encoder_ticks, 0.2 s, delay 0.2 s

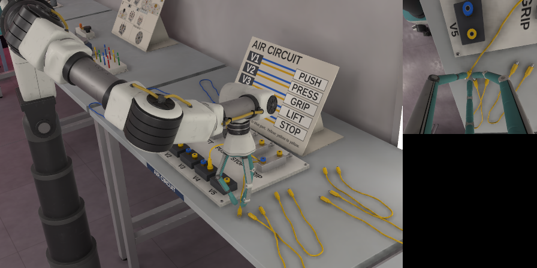R joints 48 64 -67 94 -113 83 -119, 439 -378 34, -7 -11 -99, 85 -53 0, 14, tips 0 -14 200, 12 6 199, -12 6 199. Torso joints 520. Base. Camera -86 -1457 902, 32 82 -48, 91 -40 -7
2600,2777,1284,3119,766,2993,699,14,0,-14,200,12,6,199,-12,6,199,520,0,0,2048

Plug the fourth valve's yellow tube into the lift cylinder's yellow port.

2575,2762,1274,3087,749,2953,695,16,0,-14,200,13,7,199,-13,7,200,520,0,0,2048
